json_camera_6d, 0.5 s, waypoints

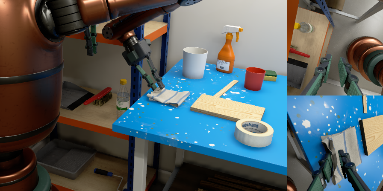R 53 -39 1293, 53 85 8, 74 -41 -54, 20. L -214 -191 1360, 1 90 44, -35 41 -84, 20. Camera 522, 5 -91 -41
{"right": {"position": [0.053, -0.039, 1.293], "rotation": [0.425, -0.346, 0.836, 0.735, -0.407, -0.542], "gripper": 0.020}, "left": {"position": [-0.214, -0.191, 1.360], "rotation": [0.936, 0.142, -0.321, -0.351, 0.414, -0.840], "gripper": 0.020}}

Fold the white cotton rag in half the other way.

{"right": {"position": [0.054, -0.073, 1.277], "rotation": [0.423, -0.349, 0.836, 0.906, 0.151, -0.395], "gripper": 0.020}, "left": {"position": [-0.214, -0.191, 1.359], "rotation": [0.936, 0.143, -0.321, -0.351, 0.415, -0.839], "gripper": 0.020}}
